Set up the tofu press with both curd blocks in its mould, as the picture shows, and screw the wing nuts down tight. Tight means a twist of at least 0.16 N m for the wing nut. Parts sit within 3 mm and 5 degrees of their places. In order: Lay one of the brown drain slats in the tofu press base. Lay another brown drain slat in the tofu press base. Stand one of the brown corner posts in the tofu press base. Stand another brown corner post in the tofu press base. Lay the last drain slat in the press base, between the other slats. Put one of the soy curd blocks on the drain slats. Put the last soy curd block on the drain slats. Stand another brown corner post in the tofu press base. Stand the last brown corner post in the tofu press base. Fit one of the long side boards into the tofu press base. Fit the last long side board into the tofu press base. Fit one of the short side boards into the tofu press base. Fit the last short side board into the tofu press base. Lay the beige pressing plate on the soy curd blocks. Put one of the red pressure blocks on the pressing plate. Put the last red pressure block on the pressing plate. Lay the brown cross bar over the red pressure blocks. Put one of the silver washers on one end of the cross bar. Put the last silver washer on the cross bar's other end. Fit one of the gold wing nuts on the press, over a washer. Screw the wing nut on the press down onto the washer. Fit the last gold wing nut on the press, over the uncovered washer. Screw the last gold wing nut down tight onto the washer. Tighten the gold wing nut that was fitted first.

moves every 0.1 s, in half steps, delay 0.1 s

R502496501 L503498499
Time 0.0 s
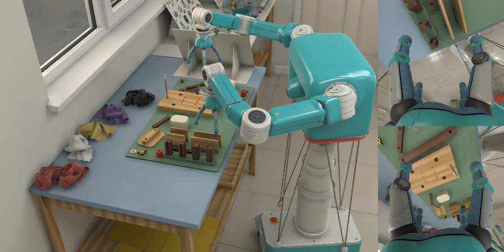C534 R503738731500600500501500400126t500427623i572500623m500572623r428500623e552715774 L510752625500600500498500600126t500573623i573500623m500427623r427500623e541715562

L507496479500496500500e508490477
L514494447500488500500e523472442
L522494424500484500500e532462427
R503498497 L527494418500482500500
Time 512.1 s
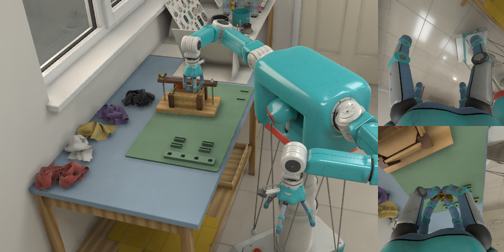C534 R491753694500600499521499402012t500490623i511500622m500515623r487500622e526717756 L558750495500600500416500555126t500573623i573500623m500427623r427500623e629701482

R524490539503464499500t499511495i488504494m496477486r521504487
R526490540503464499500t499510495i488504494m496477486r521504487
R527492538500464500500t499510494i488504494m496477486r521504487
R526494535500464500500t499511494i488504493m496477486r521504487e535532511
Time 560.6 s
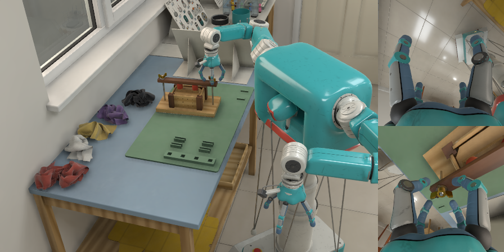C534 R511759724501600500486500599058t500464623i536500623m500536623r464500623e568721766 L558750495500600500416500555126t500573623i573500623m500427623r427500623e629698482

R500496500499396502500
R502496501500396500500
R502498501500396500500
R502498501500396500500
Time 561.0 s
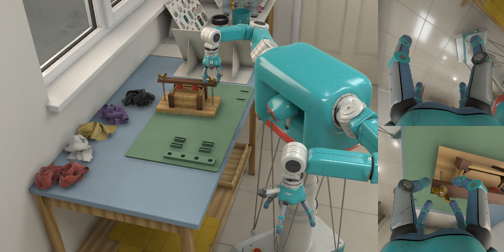C534 R511759724500600500420500561058t500464623i536500623m500536623r464500623e569722765 L558750495500600500416500555126t500573623i573500623m500427623r427500623e629698482

R502496501500396500500
R500496500500396500500e498498499
R498498499500396500500
R497498501500396500500
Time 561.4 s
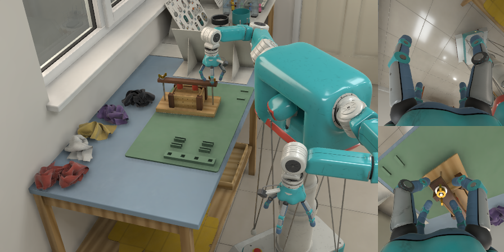C534 R511759724500600500401500487058t500464623i536500623m500536623r464500623e568723765 L558750495500600500416500555126t500573623i573500623m500427623r427500623e629698482

R500498500500396500500
R502496501500396500500
R502496501500396500500
R500496500500396500500
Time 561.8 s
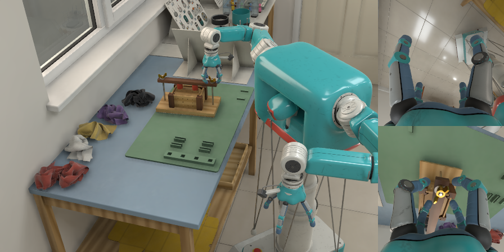C534 R511759724500600500439500420058t500464623i536500623m500536623r464500623e568724765 L558750495500600500416500555126t500573623i573500623m500427623r427500623e629698482

R500496500500396500500
R500496500500396500500
R502498501500396500500
R502498501500396500500
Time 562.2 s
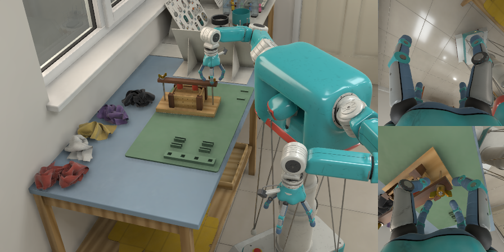C534 R511759724500600500513500401058t500464623i536500623m500536623r464500623e568725765 L558750495500600500416500555126t500573623i573500623m500427623r427500623e629698482

R500496500500396500500
R500496500499396502500
R500496500499396502500
R500496500500396500500
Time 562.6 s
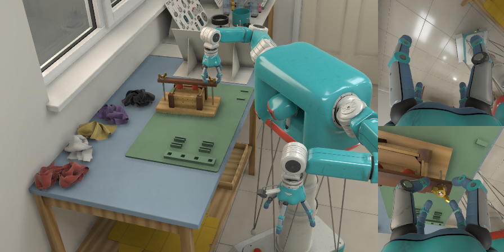C534 R511759724500600499579500439058t500464623i536500623m500536623r464500623e567726765 L558750495500600500416500555126t500573623i573500623m500427623r427500623e629698482

R502498501500396500500
R502498501500404500500
R502498501500440500500
R500496500500478500500
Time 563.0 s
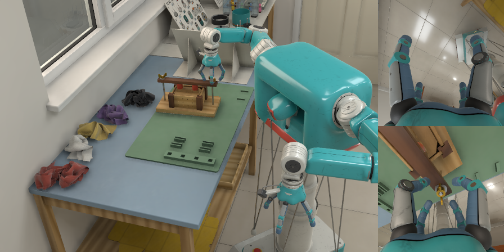C534 R511759724500600500600500499058t500464623i536500623m500536623r464500623e567727765 L558750495500600500416500555126t500573623i573500623m500427623r427500623e629698482

hold
hold
Rt500505500i496500500m500496500r504500500
R502498501t500513500i489500500m500488500r512500500
Rt500513500i488500500m500488500
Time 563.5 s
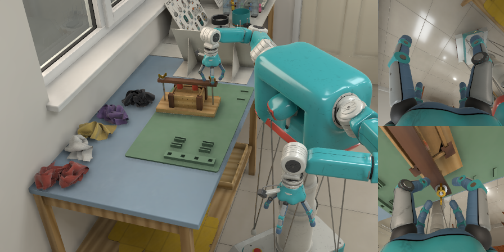C534 R511759724500600500600500501054t500467623i534500623m500534623r466500623e567727765 L558750495500600500416500555126t500573623i573500623m500427623r427500623e629698482

Rt500511500i488500500m500488500r512500500
R500498500i495500500m500494500r505500500
Ri495500500m500495500r505500500
Rt500503499i496500499m500496499r504500499
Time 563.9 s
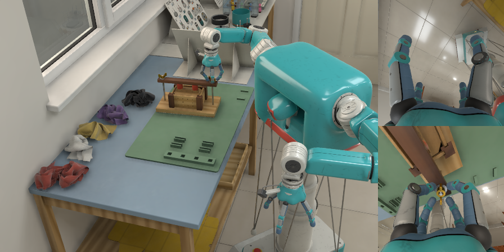C534 R511759724500600500600500501029t500480624i523500623m500522623r477500623e567727765 L558750495500600500416500555126t500573623i573500623m500427623r427500623e629698482

Rt500506497i491500497m500491496r509500497
Rt500500499i499500500m500499500r501500500
R502498501t500498501
R502498501500502500500
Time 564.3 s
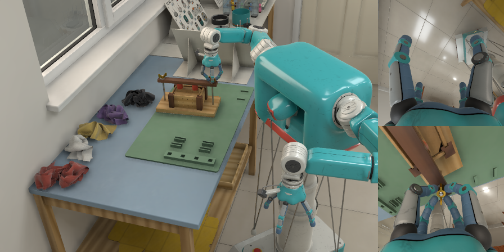C534 R511759724500600500600500501021t500483622i518500622m500517622r483500622e567727765 L558750495500600500416500555126t500573623i573500623m500427623r427500623e629698482

R502498501500514500500i501500501
R502498501500526500500m500501500
R502498501500532500500
R502498501500532500500
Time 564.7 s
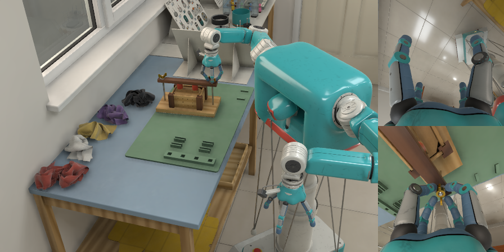C534 R512759725500600500599500488025t500480623i520500623m500519623r480500623e568727765 L558750495500600500416500555126t500573623i573500623m500427623r427500623e629698482

R502496501500532500500
R502496501500532500500
R500498500500532500500
R502498501500532500500
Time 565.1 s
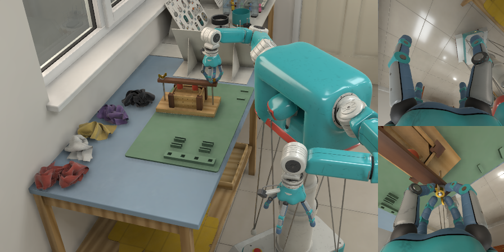C534 R512759724500600499593500464026t500480624i520500623m500519623r480500623e568727765 L558750495500600500416500555126t500573623i573500623m500427623r427500623e629698482

R502498501500530500500
R502498501500530500500t500501499
R502496501500532500500
R502496501500532500500
